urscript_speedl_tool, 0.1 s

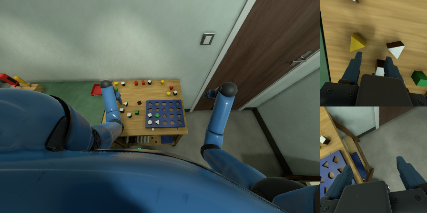R 349 607 416, 11 90 42, 97 0 -26, 94. L -366 785 486, 0 100 0, 100 0 1, 48. Base. Camera 1636, 0 87 50, 100 0 0

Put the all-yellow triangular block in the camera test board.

speedl(in_tool([0.000, 0.000, 0.000, 0.00, 0.00, 0.00]), a=5) # right
rq_move(0) # right
speedl(in_tool([0.033, -0.115, 0.024, 0.00, 0.00, 0.00]), a=5) # left
rq_move(124) # left
set_base([0.000, 0.000, 0.00])
